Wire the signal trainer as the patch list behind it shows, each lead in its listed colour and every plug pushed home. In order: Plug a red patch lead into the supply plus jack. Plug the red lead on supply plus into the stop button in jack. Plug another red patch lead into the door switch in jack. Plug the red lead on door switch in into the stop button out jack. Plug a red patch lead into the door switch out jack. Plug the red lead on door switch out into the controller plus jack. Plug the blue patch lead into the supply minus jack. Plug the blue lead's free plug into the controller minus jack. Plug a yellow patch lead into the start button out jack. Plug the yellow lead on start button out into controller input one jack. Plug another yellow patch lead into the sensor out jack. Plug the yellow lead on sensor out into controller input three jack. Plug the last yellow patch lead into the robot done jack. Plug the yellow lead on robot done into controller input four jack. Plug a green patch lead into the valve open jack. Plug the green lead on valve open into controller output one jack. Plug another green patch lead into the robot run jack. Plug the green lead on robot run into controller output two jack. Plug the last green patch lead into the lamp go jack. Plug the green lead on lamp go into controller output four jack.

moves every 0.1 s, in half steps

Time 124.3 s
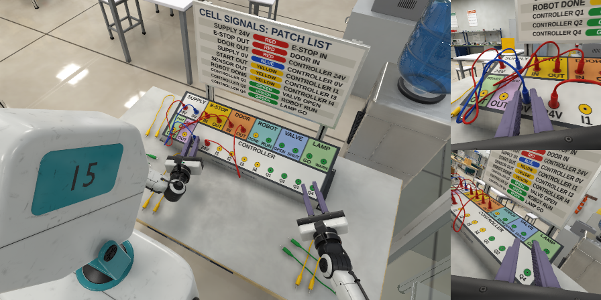C552 R569709375495517598595470510023e573666239 L473730441518513598598488484025e395686392

L500498496
L495494471e501496502
L489488441e499494503
L483482419498504496500
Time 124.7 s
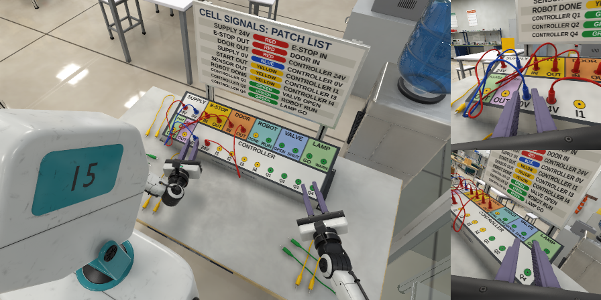C552 R569709375495517598595470510023e573666239 L472729434518513598598488484023e395686392

L478480410498512492500
L474486426494524483500
L474490448488536475500
L476492465483544475500
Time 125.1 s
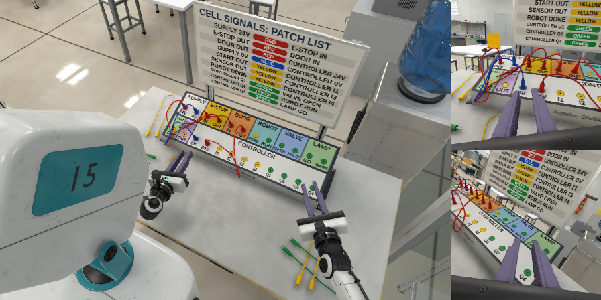C552 R569709375495517598595470510023e573666239 L466725418536515592591475468023e382684392

L480496472480546477500
L480498474476544478500
L480500472474544484500e359458440
L480500472471546490500e369462424
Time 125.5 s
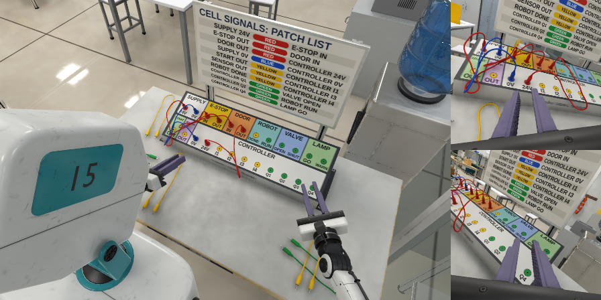C552 R569709375495517598595470510023e573666239 L461724412567521571571454447023e352674383

L478498473470546493500e389466419
L478500473467544496500e415468428
L475504472463542503500
L473502473462540510500
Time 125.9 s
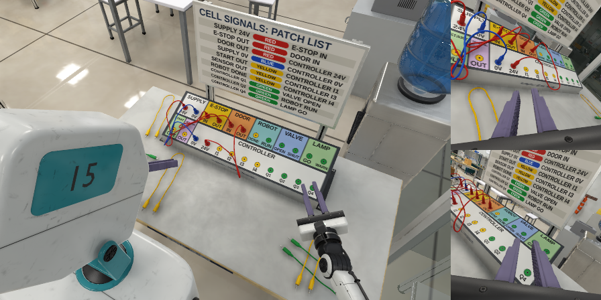C552 R569709375495517598595470510023e573666239 L456724406586533538551438440023e333668368

L472500474462538514500
L473500473462536519500e496490491
L473504473462534523500e508492512
L473506473463530529500e520488526
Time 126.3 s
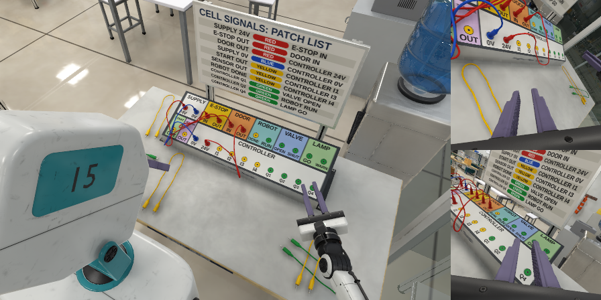C552 R569709375495517598595470510023e573667239 L449724400586551503544428447023e331665365

L475502472465528533500
L476504474468524538500
L479504475469520540500
L479506475472518543500
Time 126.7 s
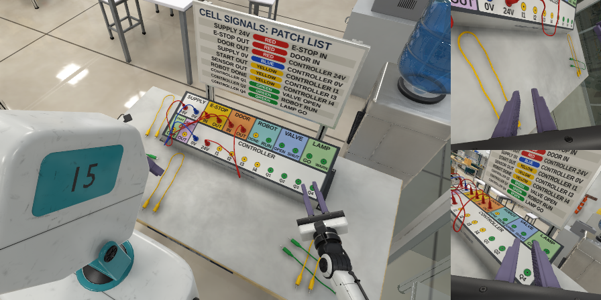C552 R569709375496517598595470510023e573667239 L444724395567569473556429457023e339661374

L479506475474516546500
L480508477477512549500
L479510479480510550500
L479510479483508551500
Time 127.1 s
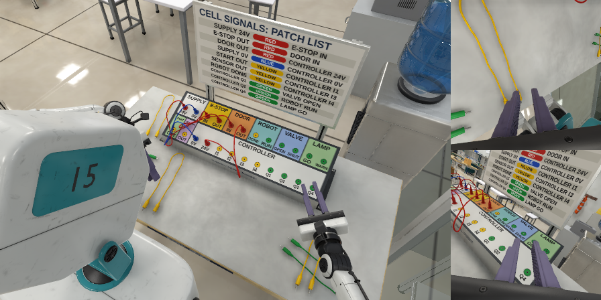C552 R570709375496517598595470510023e573667239 L440726390536581454575445463023e353654384

L480510478485506552500
L481514480488504553500
L481520480488502553500
L482528478491500554500
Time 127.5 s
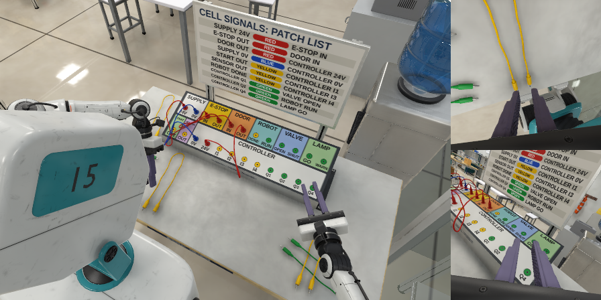C552 R570709375496517598595470510023e573667239 L436729386501583445590475465023e372650391

L480536477493500550500
L482544478497500535500
L489546483499500516500
L495530489501500506500
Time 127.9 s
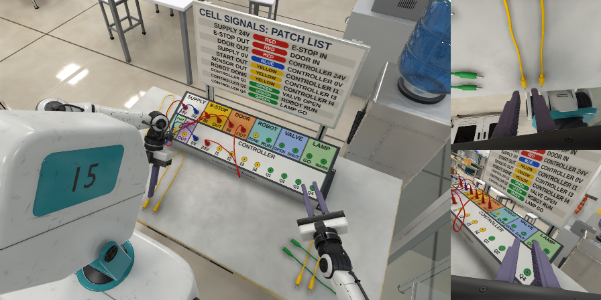C552 R570709375496517598595470510023e573667239 L433738382479579442594499465023e385653394

L498510496
hold
hold
L497516490499504498500e492518502
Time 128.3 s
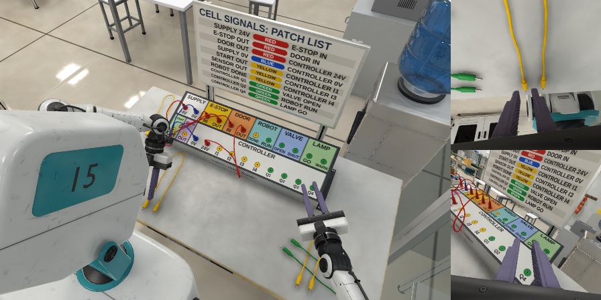C552 R569709375495517598595470510023e573667239 L433740381479579442594500465023e385653394

L496530482e488534504
L496534487500502500500
L498530496502502499500
L500518500
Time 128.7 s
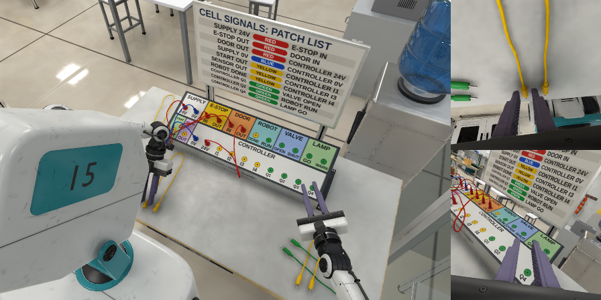C552 R569709375495517598595470510023e573666239 L432746378478579443593500463023e384659394

hold
L500500500
hold
L500500500500500500477
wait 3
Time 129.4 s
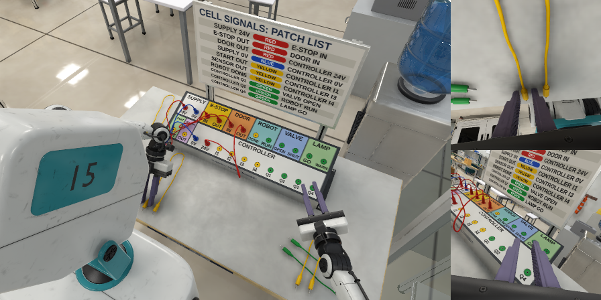C552 R569709375495517598595470510023e573666239 L432747378478579443593499463017e384659394

hold
hold
L500494500
L502470504
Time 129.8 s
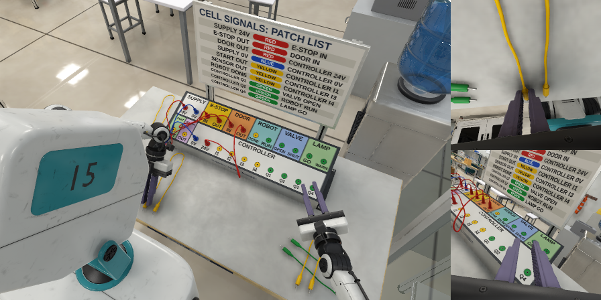C552 R569709375495517598595470510023e573666239 L432746379478579443593500463011e384659394

L504444512500500496500
L504430522498498483500
L503426534495498467500
L502438541498498454500
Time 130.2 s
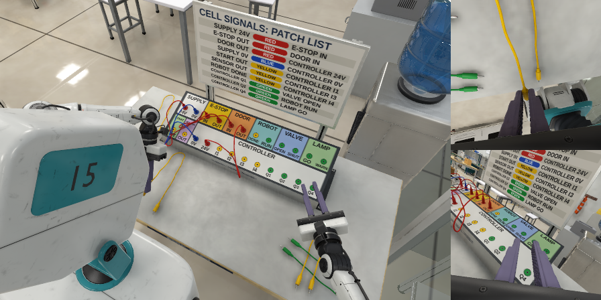C552 R569709375495517598595470510023e573666239 L433730385493581442591482464011e375654392

L504454540502500450500
L504464536506502448500
L505468533510504448500
L505472538515504450500
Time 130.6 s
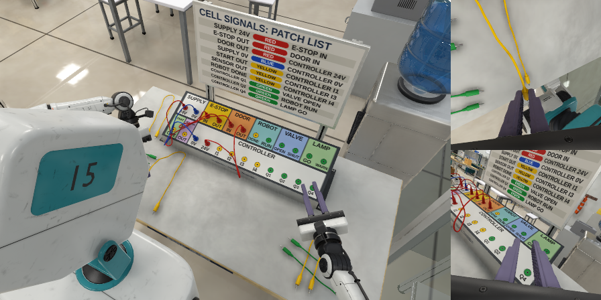C552 R569709375495517598595470510023e573666239 L433722393525581447577451460011e358655387

L505474542518506451500
L507476541521506452500
L508478543526504454500
L508478543529502455500
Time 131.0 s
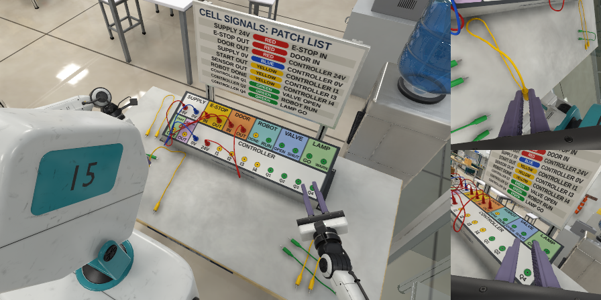C552 R569709375495517598595470510023e573666239 L434717402551576460554435446011e346659380

L507476546530500456500
L509476549533500459500
L510476551538500464500
L509476549542502468500
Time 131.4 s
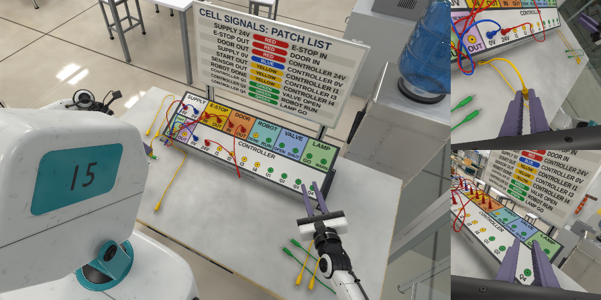C552 R569709375495517598595470510023e573666239 L435712412572566479534439428011e338662373

L510476548546504471500
L510478548548504474500
L509480549548502479500
L510478553548500481500
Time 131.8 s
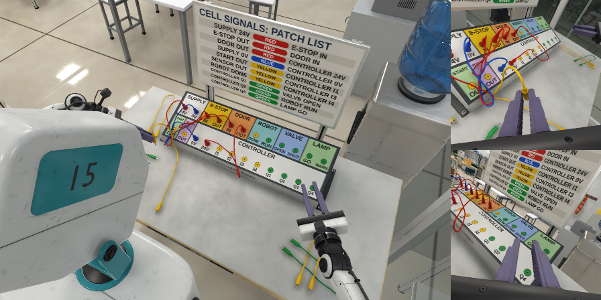C552 R569709375495517598595470510023e573666239 L437707423583555499523464410011e333664369

L511478555550500484500
L510478557552498488500
L510482562553496490500
L513484567554492491500
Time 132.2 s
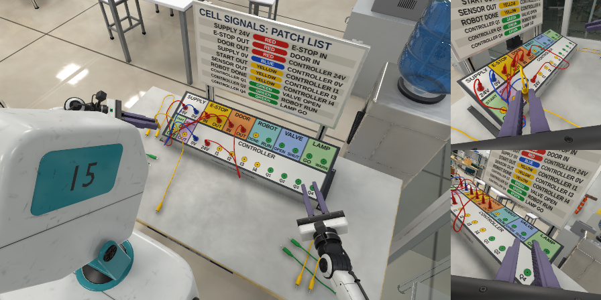C552 R569709375495517598595470510023e573666239 L440704436588544521523500403011e332665367

L516492573550488493500e508502512
L519512571541488498500e517504521
L519536566530488501500
L519564553516492501500
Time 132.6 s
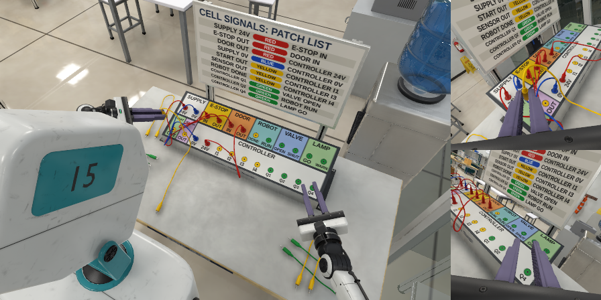C552 R570709375496517598595470510023e573666239 L444709451586534538531526408011e336667372

L519582538
L515574526
L509554518
L504528509
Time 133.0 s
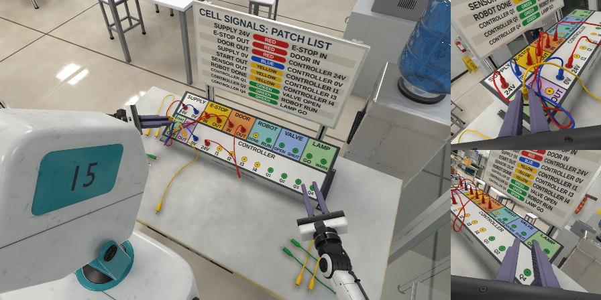C552 R569709375495518598595470510023e573666239 L447723456586534539531527409011e343676377

L501510502
hold
L500500500
hold
L502504499
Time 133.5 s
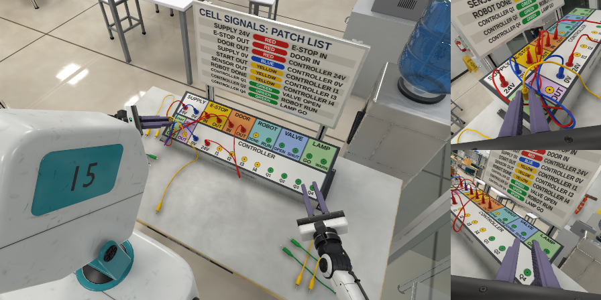C552 R569709375495517598595470510023e573666239 L447723457585534539531527409011e344676377

L502508499
L500510496
L498510492
L496510482
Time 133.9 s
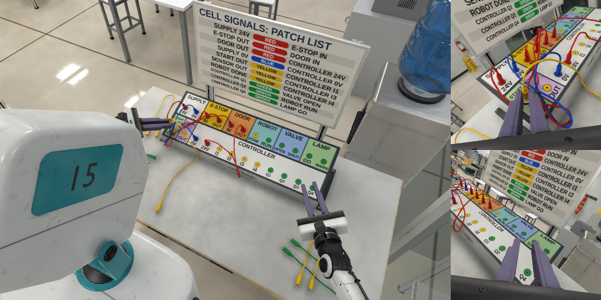C552 R569709375495517598595470510023e573666239 L447726455585534539531527409011e343678377

L493512472
L491514460
L490518453
L494512470
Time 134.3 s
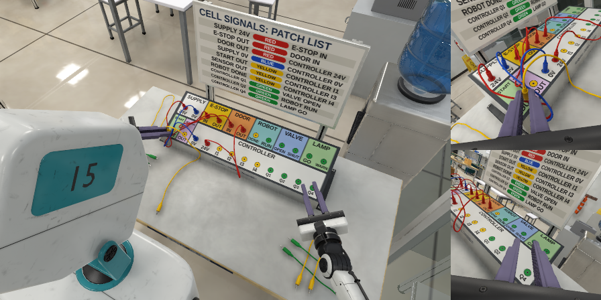C552 R569709375495517598595470510023e573666239 L445729446585534540532527409011e339678372

L499502494
L505492524
L509486545
L506490535
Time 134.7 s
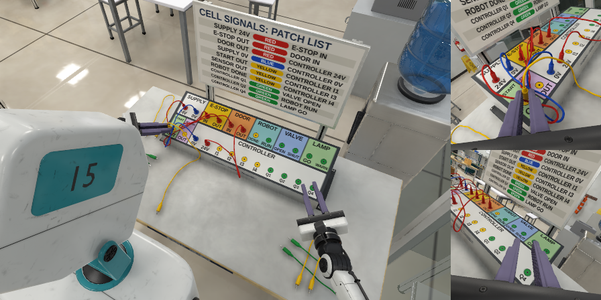C552 R569709375495517598595470510023e573666239 L446727452586534539531527409011e341678374

hold
L499500503
hold
L500500500
hold
